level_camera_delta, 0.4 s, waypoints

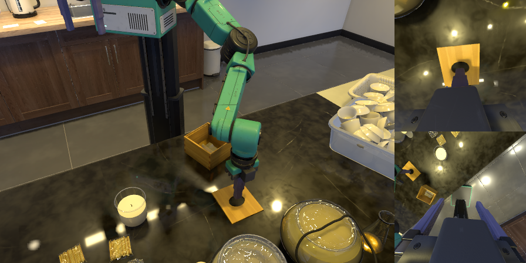R -276 207 682, 0 100 0, -95 0 31, 80. L 117 638 516, -1 100 1, -90 0 -43, 0. Camera 673, 0 62 79, 100 0 0

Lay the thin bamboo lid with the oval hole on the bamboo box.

R500500500 L500512500499500499500
